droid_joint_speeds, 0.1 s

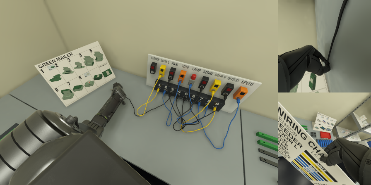R joints 5 126 -26 41 137 -81 -21, 288 -726 1403, -16 11 -98, 83 -52 -19, 0, tips 12 34 104, 17 43 105, 3 43 104, -11 42 102, -23 42 91. L joints 11 21 11 65 -33 -40 4, 492 565 861, -12 73 -67, -98 -19 -3, 3, tips 13 -27 104, 13 -49 105, 5 -37 58, -8 -33 53, -17 -33 48. Torso joints 873. Base. Head 37 49. Camera 115 45 1540, 52 40 -75, 60 -80 0

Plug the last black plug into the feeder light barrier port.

[0.00, 0.00, 0.00, 0.00, 0.00, 0.00, 0.00, 1.00, 0.000, 0.000, 0.000, 0.000, 0.000, 0.000, 0.000, 0.000, 0.000, 0.000, 0.000, 0.000, 0.000, 0.000, 0.000, 0.00, 0.00, 0.00, 0.00, 0.00, 0.00, 0.00, 1.00, 0.000, 0.000, 0.000, 0.000, 0.000, 0.000, 0.000, -0.001, -0.016, 0.000, 0.000, 0.000, 0.000, 0.000, 0.000, 0.000, 0.000, 0.000, 0.00, 0.00, 0.00]
